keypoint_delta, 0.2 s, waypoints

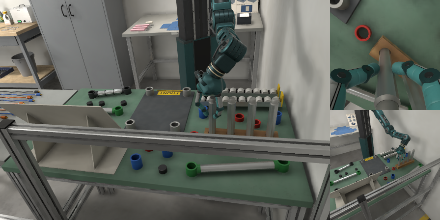R 114 532 779, 0 100 0, 100 0 -7, 24, tips 0 -18 153, 18 11 153, -18 11 153. Base. Camera 664, -6 54 84, 99 11 0

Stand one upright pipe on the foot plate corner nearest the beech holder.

R501500501516499498482500500t500515491i480488487m520488487 B500500500
